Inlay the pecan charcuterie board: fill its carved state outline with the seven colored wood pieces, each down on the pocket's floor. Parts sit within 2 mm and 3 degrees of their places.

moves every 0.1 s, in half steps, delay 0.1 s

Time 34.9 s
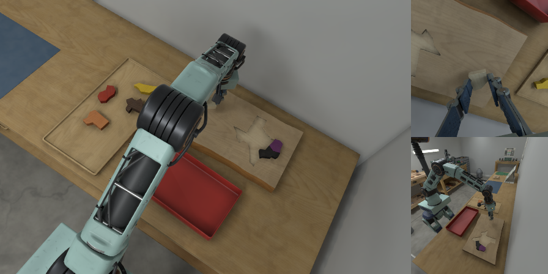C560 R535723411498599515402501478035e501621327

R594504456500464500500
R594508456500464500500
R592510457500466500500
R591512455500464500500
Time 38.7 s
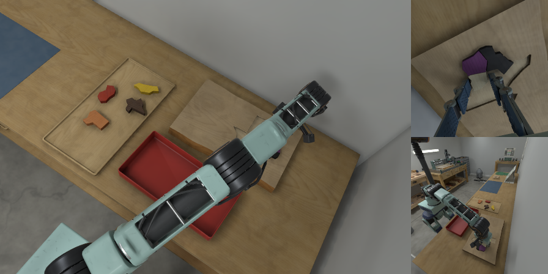C560 R581737390489599511436501423043e529649321

R464458509499508498500
R433468517499518498500
R412474522498522497500
R404482521496522498500
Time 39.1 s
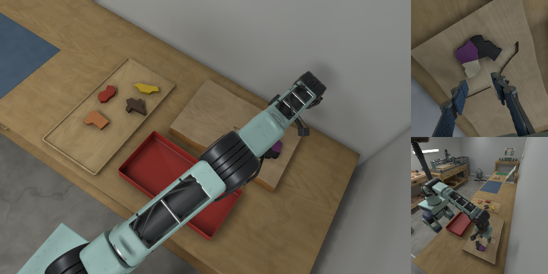C560 R571729393491599512429502430053e521634320

R399488522497522500500
R397490521497522500500
R397490521497522500500
R398492523497522500500e437460516
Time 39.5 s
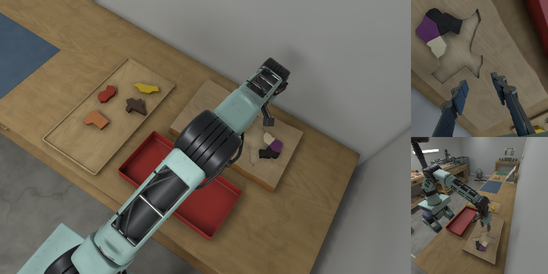C560 R548726398495599511418502443053e509621321

R396494524497522500500
R398496523497520500500
R399496522496522501500
R399498522494522499500
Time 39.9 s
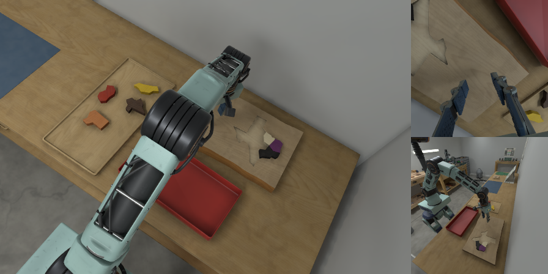C560 R526725403497599510410502457053e495615325

R398498523496522498500
R398500523497522500500
R398500523497522500500
R396500524497522500500
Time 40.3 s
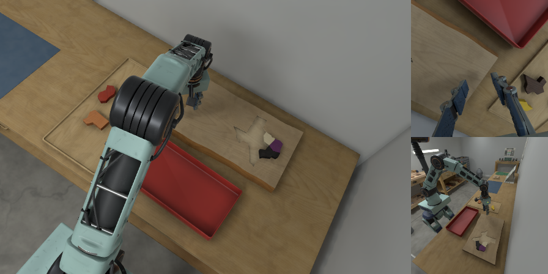C560 R503725408500600507404502474053e483612329

R395502525496522501500
R396504524496522501500
R401506523498522501500
R399504522498522501500
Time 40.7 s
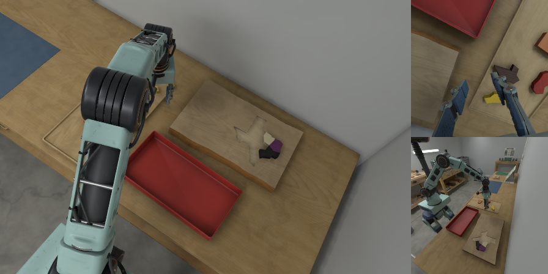C560 R481725413501600505400502490053e471614333

R399506522497522500500
R398512523496522501500
R401516523497520502500
R405518523498520501500
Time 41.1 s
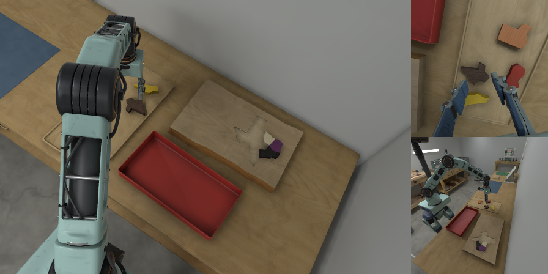C560 R458727418502600502400501507053e459619339

R414520518498520501500
R429522515498518501500
R451522511498512501500
R469520505500508500500
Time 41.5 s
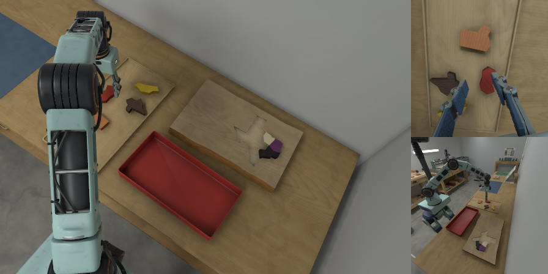C560 R441732422501600500402501521053e451625343

R485512503
R496504501
hold
hold
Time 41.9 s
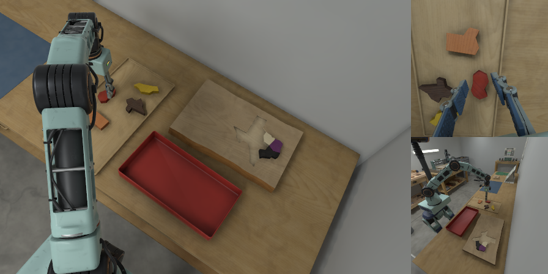C560 R438734423502600500403502524053e450626344

hold
hold
R499520498498502501500
R499538498500502503500
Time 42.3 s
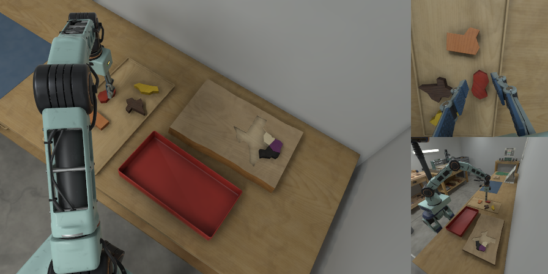C560 R438735422501600499403501524053e450627344

R500540500
R500530497
R499516498
R500504500
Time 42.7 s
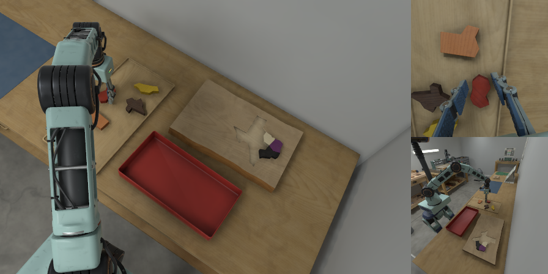C560 R438742422500600500403500525053e450629346

hold
R502500499500500500460
R500500500500500500460
R500500500500500500460
R500500500500500500460
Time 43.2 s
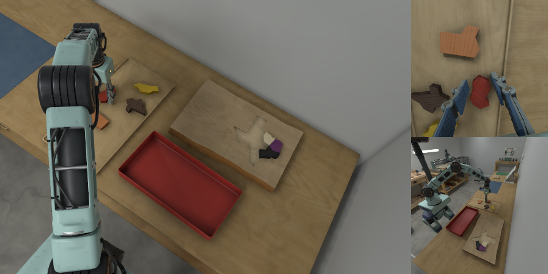C560 R438742422500600500403500525039e450629346

R500500500500500500490
R500500500500500500490
R500500500500500500490
hold
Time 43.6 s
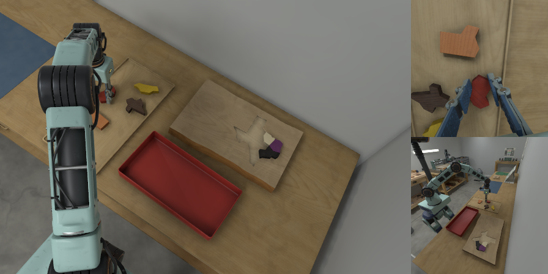C560 R438742422500600500403500525037e450629346

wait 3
R500488500
R500474500
R500460500
R500456500
